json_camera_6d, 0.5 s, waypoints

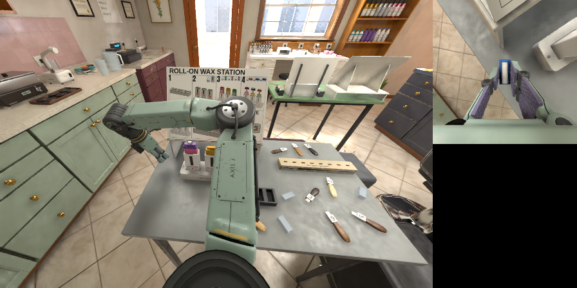R -249 52 649, 22 55 81, 78 41 -48, 21. Base. Camera 537, 0 -76 -65
{"arm": {"position": [-0.249, 0.052, 0.649], "rotation": [0.590, -0.734, 0.336, 0.778, 0.405, -0.480], "gripper": 0.021}, "base": [0.000, 0.000, 0.000]}

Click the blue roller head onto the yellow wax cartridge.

{"arm": {"position": [-0.240, -0.011, 0.596], "rotation": [0.196, -0.856, 0.478, 0.978, 0.134, -0.161], "gripper": 0.000}, "base": [0.000, 0.000, 0.000]}
